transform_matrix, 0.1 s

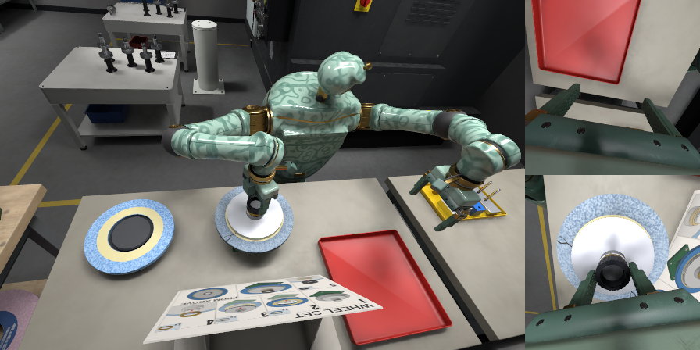R 458 -291 161, 0 0 -100, 94 33 0, 57. L 594 166 230, -2 -1 -100, -100 6 2, 110. Base. Camera 849 -418 731, -64 22 -74, 21 97 10
right matrix: -0.334 0.943 -0.002 0.458 0.943 0.334 0.000 -0.291 0.001 -0.002 -1.000 0.161; gripper: 0.057
left matrix: -0.064 -0.998 -0.023 0.594 -0.998 0.064 -0.013 0.166 0.015 0.022 -1.000 0.230; gripper: 0.110
base: 0.000 0.000 0.000

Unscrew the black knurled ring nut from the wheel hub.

right matrix: -0.740 0.673 -0.002 0.461 0.673 0.740 -0.001 -0.292 0.001 -0.002 -1.000 0.160; gripper: 0.047
left matrix: -0.064 -0.998 -0.024 0.595 -0.998 0.064 -0.013 0.166 0.014 0.023 -1.000 0.230
